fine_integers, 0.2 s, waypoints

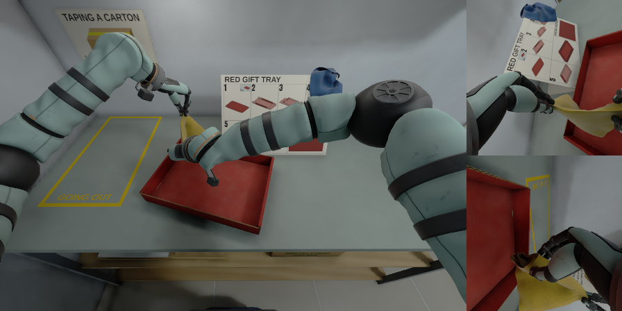R 553 145 920, 70 0 -72, 1 100 0, 21, tips 13 21 105, 18 56 105, 4 53 106. L 636 151 1012, 6 4 -100, -63 78 0, 0, tips 9 -36 105, 18 -43 106, 3 -38 103. Base. Head 0 36. Camera 179 1 1313, 68 0 -73, 0 -100 0
55316,14464,91978,103,23720,14,2071,1294,2105,10472,1767,5563,10535,376,5309,10577,63630,15145,101165,-10192,28974,346,0,942,-3626,10513,1845,-4348,10594,341,-3838,10345,0,0,0,14,6293

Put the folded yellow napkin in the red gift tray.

55319,14461,91982,103,23718,13,1160,1294,2605,10472,1767,5063,10535,376,4709,10577,63627,15153,101171,-10194,28975,345,0,1525,-6111,9516,1587,-2620,9817,351,-3551,10138,0,-1,0,32,6312
